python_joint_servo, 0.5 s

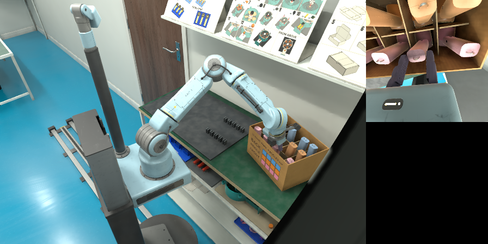R joints -13 55 -65 104 57 66 78, 564 -243 175, 27 -4 -96, 0 -100 5, 40. Torso joints 588. Base. Camera -178 -881 1085, 32 71 -63, 89 -46 -7
arm.servo_j([-0.220, 0.967, -1.129, 1.808, 1.003, 1.148, 1.355])
arm.gripper.move(0.040)
torso.move(0.588)
base.move(0.000, 0.000, 0.000)

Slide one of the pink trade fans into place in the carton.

arm.servo_j([-0.245, 0.920, -1.185, 1.786, 0.908, 1.208, 1.392])
